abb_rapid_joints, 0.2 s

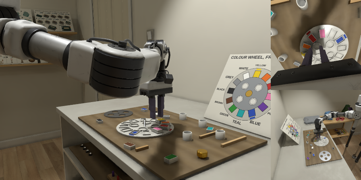R joints 59 73 -88 111 75 -98 134, 699 -19 67, 0 0 -100, -99 -13 0, 24. Torso joints 652. Base. Camera 285 -664 273, 45 88 -15, 89 -46 -3
MoveAbsJ [58.7,72.7,-87.6,111.3,74.8,-98.5,133.9], vmax, fine, tool0;
g_MoveTo 24.0;
Set_torso [652.3];
Set_base [0.0,0.0,0.0];

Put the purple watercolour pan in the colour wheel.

MoveAbsJ [48.0,73.3,-86.3,104.3,74.7,-97.7,133.6], vmax, fine, tool0;
g_MoveTo 30.0;
Set_base [-0.2,0.0,0.0];
